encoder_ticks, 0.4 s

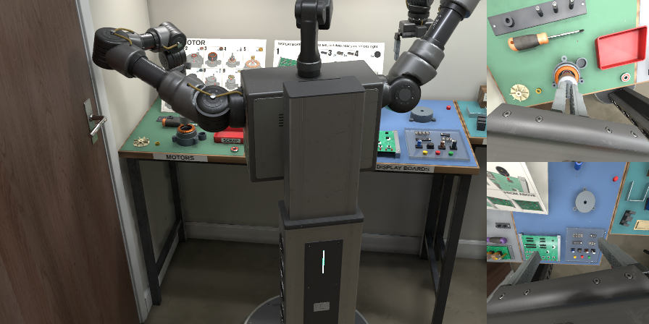R joints -18 140 19 106 -67 43 132, 441 -453 283, 0 0 -100, 0 -100 0, 110. L joints 122 52 -118 114 -73 14 -71, 491 355 130, 9 -9 -99, -66 -75 0, 9. Torso joints 655. Base. Camera -1297 297 962, 86 -7 -51, -11 -99 -4
1843,3646,2264,3251,1290,2535,3550,110,3432,2643,703,3344,1218,2207,1241,9,655,0,0,2048

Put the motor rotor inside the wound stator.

1843,3645,2263,3251,1289,2535,3549,110,3393,2645,699,3345,1242,2172,1240,6,655,0,0,2048
